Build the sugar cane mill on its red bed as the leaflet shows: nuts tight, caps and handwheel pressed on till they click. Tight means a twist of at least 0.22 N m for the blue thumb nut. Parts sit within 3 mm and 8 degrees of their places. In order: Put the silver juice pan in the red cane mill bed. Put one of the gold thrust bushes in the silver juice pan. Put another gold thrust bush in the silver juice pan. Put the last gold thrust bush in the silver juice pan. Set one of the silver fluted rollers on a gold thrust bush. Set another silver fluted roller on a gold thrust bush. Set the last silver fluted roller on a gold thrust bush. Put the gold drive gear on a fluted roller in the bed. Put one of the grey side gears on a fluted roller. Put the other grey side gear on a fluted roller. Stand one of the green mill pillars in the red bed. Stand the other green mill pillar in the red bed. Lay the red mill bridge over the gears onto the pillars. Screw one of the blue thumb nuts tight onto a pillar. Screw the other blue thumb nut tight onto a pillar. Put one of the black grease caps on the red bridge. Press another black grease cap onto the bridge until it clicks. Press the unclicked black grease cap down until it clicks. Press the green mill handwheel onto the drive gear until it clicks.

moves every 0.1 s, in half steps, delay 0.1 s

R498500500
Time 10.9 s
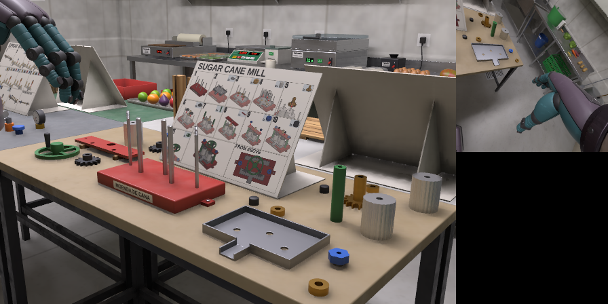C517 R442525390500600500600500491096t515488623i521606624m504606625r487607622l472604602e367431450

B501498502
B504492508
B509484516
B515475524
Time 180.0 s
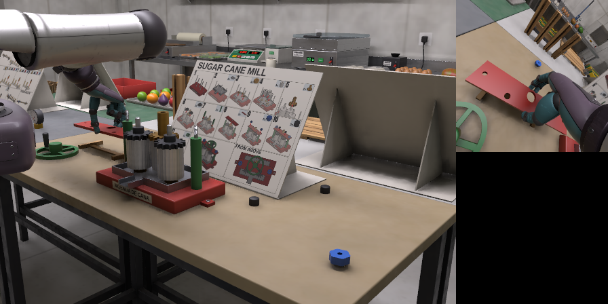C517 R419577579500600500567500574053t514512624i524580625m506580625r490541557l479540552e462512492

R560410408
R564422400
R568428396e562456394
R568430394e558462386
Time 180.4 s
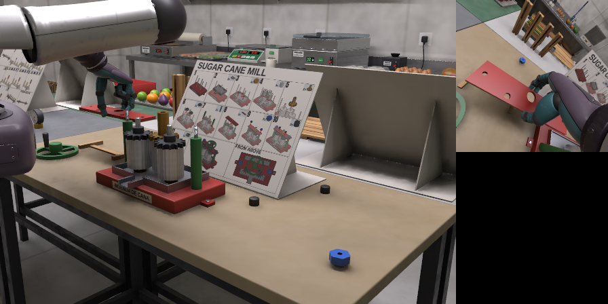C517 R429563563500600501567499574053t514512624i524580625m506580625r490542556l478541551e473503476

R568432394e552466380
R568430396e544466376
R568432394e536468370
R568430394e530474364
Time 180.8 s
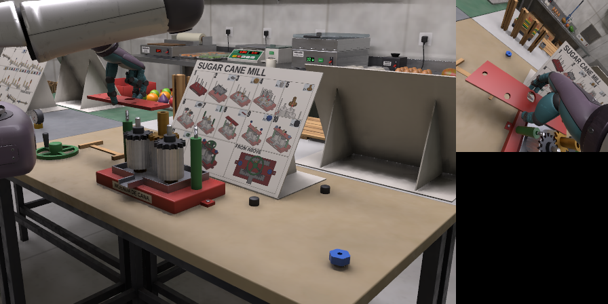C517 R440552546500600501567499574053t514512624i524580625m506580625r490542556l478541551e481498455

R568432394e522478360
R568432396e512484362
R568438396e504492360
R570444394e498504354
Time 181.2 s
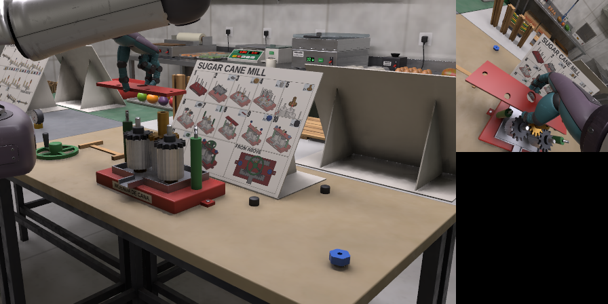C517 R452541528500600500567499574053t514512624i524580625m506580625r490542556l478541551e484495431

R566470398
R558508408
R542544430e490544406
R528566454e494550442
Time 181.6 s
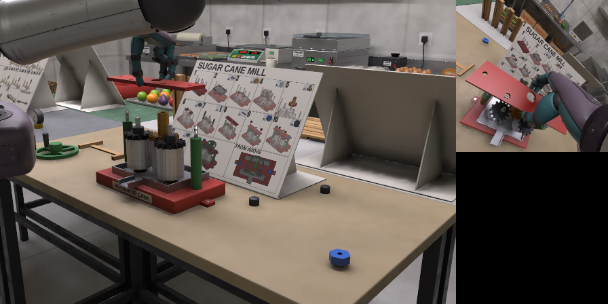C517 R462541513500600500567500574053t514512624i524580625m506580625r490542556l478541551e482499410

R514566476
R504554490
R498534496
R498516498
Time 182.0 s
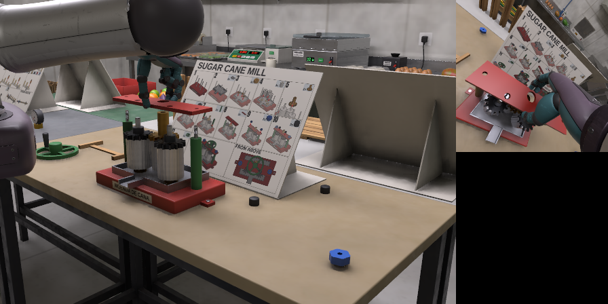C517 R464551510500600500567500574053t514512624i524580625m506580625r490542556l478541551e482505405

hold
hold
hold
R496500500500502502500
R496504500
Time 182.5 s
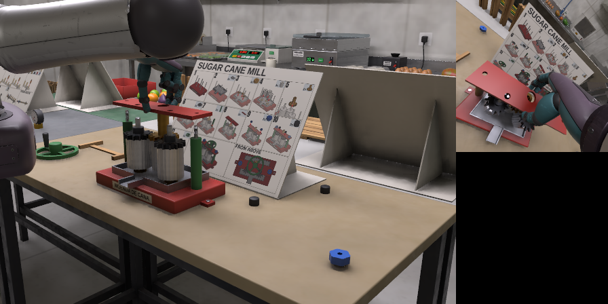C517 R464552510500600500567500574053t514512624i524580625m506580625r490542556l478541551e482505405

R496510500
R498516500
hold
R498506500
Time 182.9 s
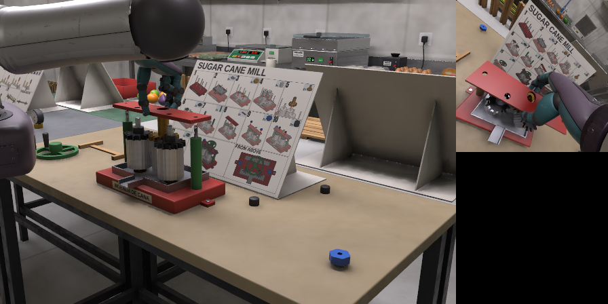C517 R464554510499600500568500574053t514512624i524580625m506580625r490542556l478541551e482506406

hold
R498498498
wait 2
R498500498
R498504498500500502500
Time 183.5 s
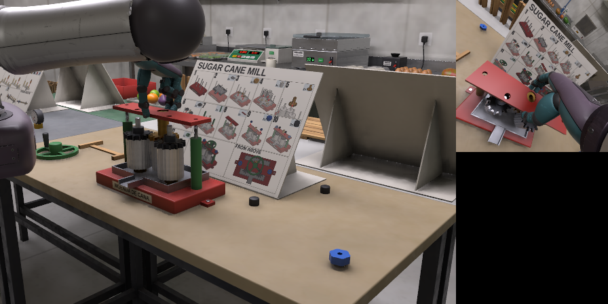C517 R464555510499600500568500574053t514512624i524580625m506580625r490542556l478541551e482506406

R498508498500498502500
R500508498500496500500
R500504498500500500500
R498502500500506500500e504506506
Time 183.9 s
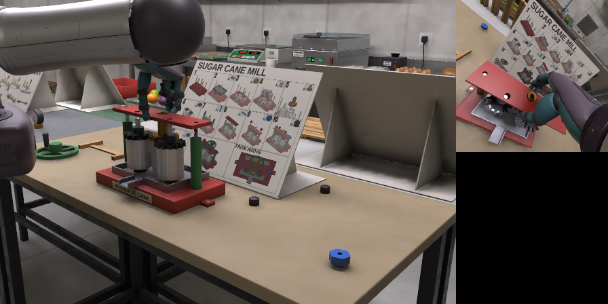C517 R464556510499600500567501575053t514512624i524580625m506580625r490542556l478541551e482507405

R498500500500506500500
R498500500500500500500
hold
R498498498
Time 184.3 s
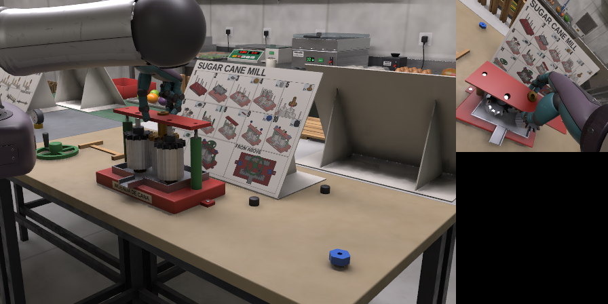C517 R464557510498600500568501574053t514512624i524580625m506580625r490542556l478541551e482508406

hold
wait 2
R498504498
R498512498
R498520498
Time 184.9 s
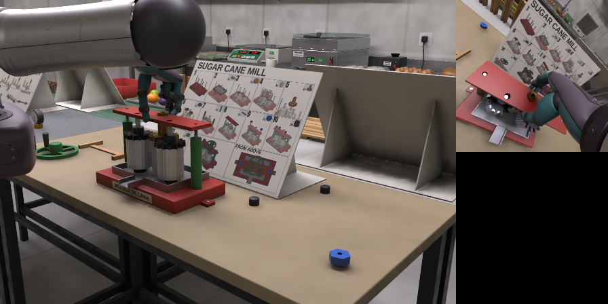C517 R464558510498600500568501574053t514512624i524580625m506580625r490542556l478541551e482508406

R498522498
R498520500
R498518500t502525495i499487498m500489498r500501500
R498512500t501509500i500495500m500496500
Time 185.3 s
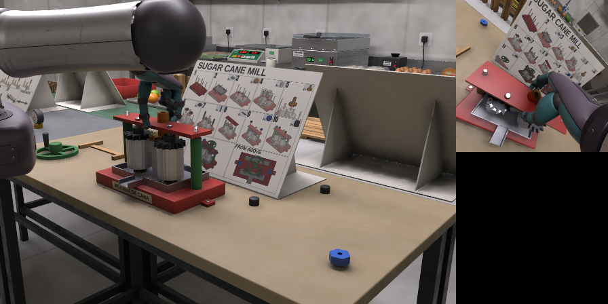C517 R464562510498600500568501574053t514512624i524580625m506581625r490542556l478541551e483510406

R498506498t500499500i500501500m500501500r500499500
Rt500497500i500503500m500503500r500499500
Rt500496500i500505500m500505500
Rt501491500i500510500m500510500r500500503l500499502
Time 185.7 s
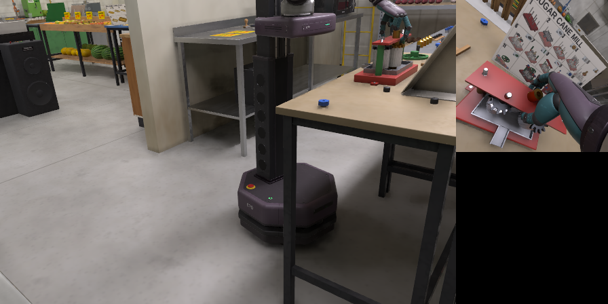C523 R654550622500600502577501436060t514509625i524584625m506584625r490542556l478541551e551497599

Rt501494500i500507500m500506500r500499504l500498505
Ri500503500r500499507l500499504
Rt500501500m500499500
R498490500r500500504l501500502
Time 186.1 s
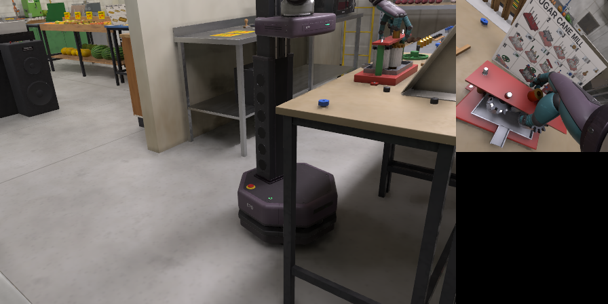C523 R654550622500600502577501436071t515503625i524590625m506590625r490540563l478540556e551497599

R496472498e496494502
R486450489r500500502
R473432475500502500500l500500502
R450436452500506500500t500511500i500489500m500489500l500500502e431478525
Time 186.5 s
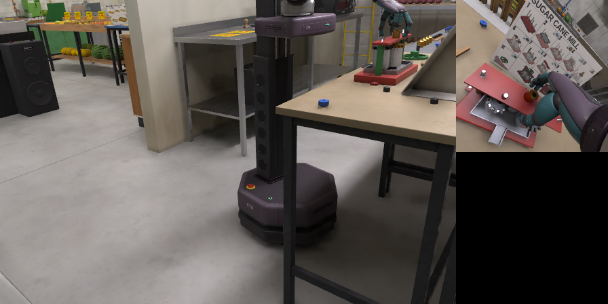C523 R653543620500600502577501436070t515504625i524590625m506589625r490540565l479539558e548495600

R429454427500510500500e404496536
R412482412500512500500t500499500i499500500m500499500e386516547
R406506404500514500500t501508499i500496500m500496499r500500499e384530553
R404520404498512500500t500502500i500497500m500498500r500500501e389534559
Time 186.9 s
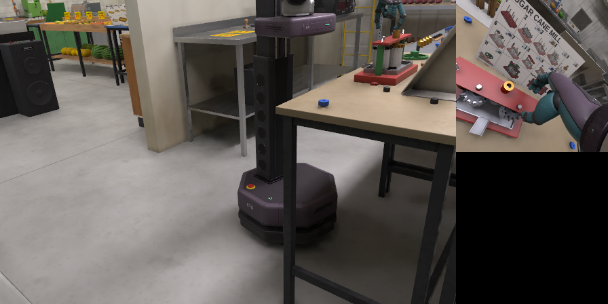C523 R640538607500600502572501431057t515511625i523583626m506582625r490540566l479539559e531496607

R404526404498512500500t500503500i500495500e401536562
R404528404498512500500t500506499i500496499m500496499r499500500e413536562
R404528404500514500500t500501500i500499500m500499500e423536561
R404528404500514500500e431536559
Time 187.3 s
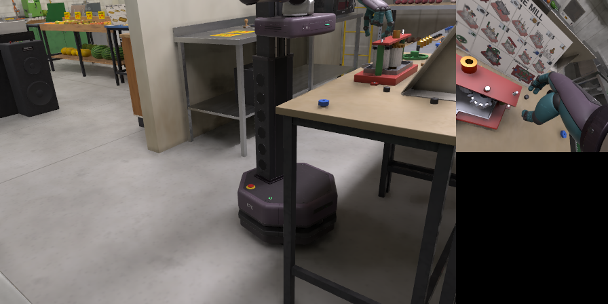C523 R623543590500600501567501426044t515518624i524577625m506577625r490540566l479539559e515502617

R404528404498512500500t500497500i500502500e444532556
R404528404498512500500i500501500m500501500r501500500e454528550
R404528404498512500500e462524544
R404528404498512500500e466524541
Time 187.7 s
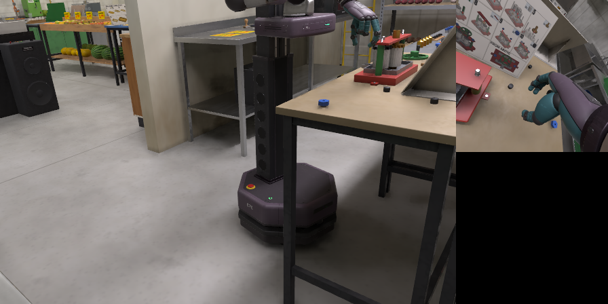C523 R607548574500600501562501421048t515515624i524578625m506578625r490540566l479539559e506507626

R406528404498512500500e477522531
R406528404498514500500e483524525
R406528404500514500500e489522518
R406530406500514502500e494522512
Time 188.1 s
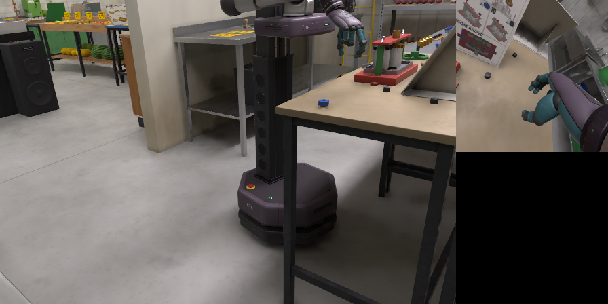C523 R591553557501600501555500417048t515515624i524578625m506578625r490540566l479539559e503511631

R406534406498512502500e498520506
R412544410498512502500e500524504
R417558418498512500500e506530498
R435570435498510500500e508538498
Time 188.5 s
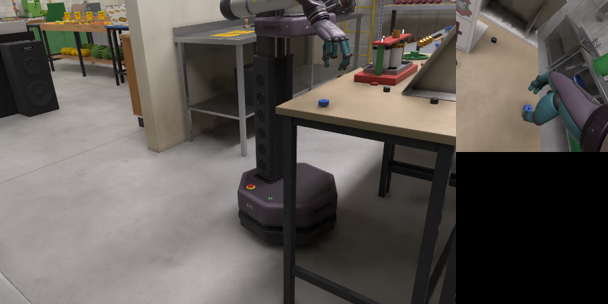C523 R576560541500600501550500413048t515515624i524578625m506578625r490540566l479539559e503515631

R454576454e510538496
R473570473e508536500
R487554487e506526500
R496534496e504520502
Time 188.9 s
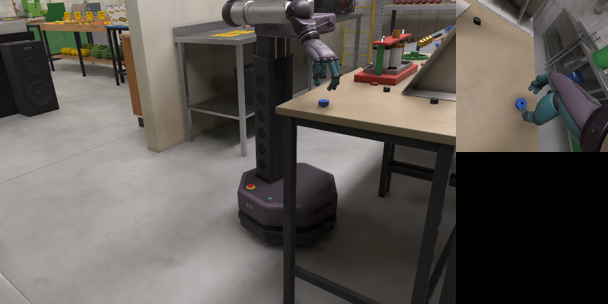C523 R569572534500600500547500412048t515515624i524578625m506578625r490540566l479539559e505521631

R498518502
hold
hold
hold
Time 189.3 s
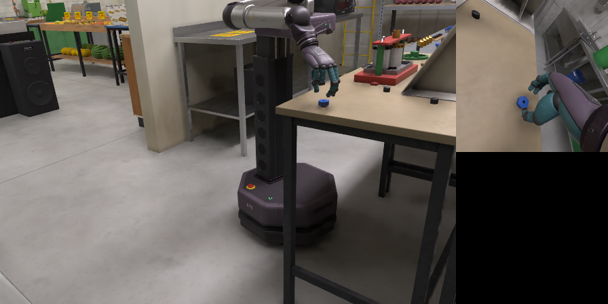C523 R569575534500600500547500412048t515515624i524578625m506578625r490540566l479539559e505523632

hold
hold
hold
R504496504
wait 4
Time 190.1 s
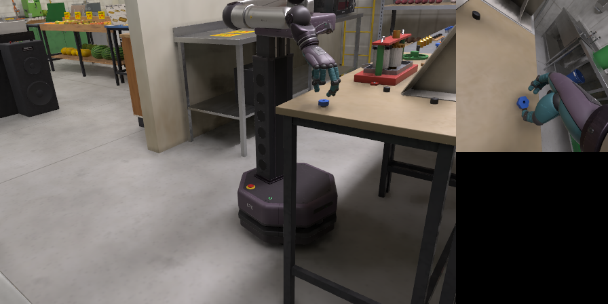C523 R569575535500600500547500412048t515515624i524578625m506578625r490540566l479539559e505522632

R502516502
R504534504
R504544504
R502540504t500506500i500494500m500494500e506524502
R502526502t500512500i500488500m500488500
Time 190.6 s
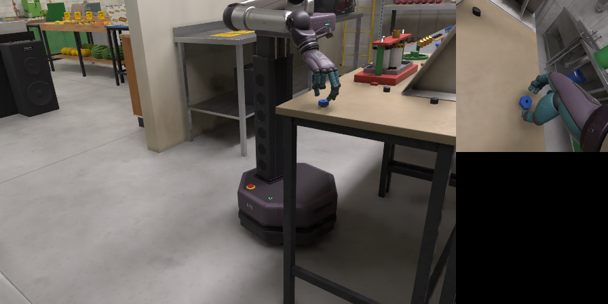C523 R570580535500600500547500412048t515515624i524578625m506578625r490540566l479539559e505525632

Rt500512500i500488500m500488500
Rt500511500i500489500m500490500
R500500504t500498500i500495500m500501500
Rt500503499i500498499m500498499
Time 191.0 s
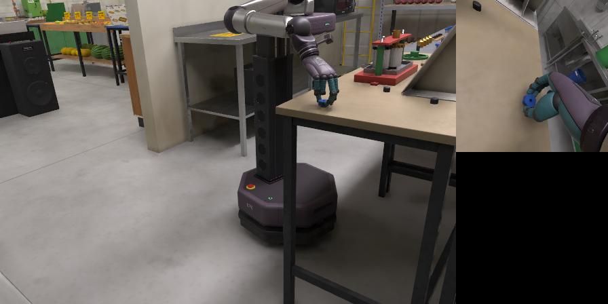C523 R570582535500600500547500412028t515524625i524566626m506568626r490540566l479539559e506526632

Rt501510497i499497498m500495497r500500498l500500498
Rt502516496i499495498m500492497r500500497
Rt501512497i499495499m500494498l501500497
R504492504r500500497
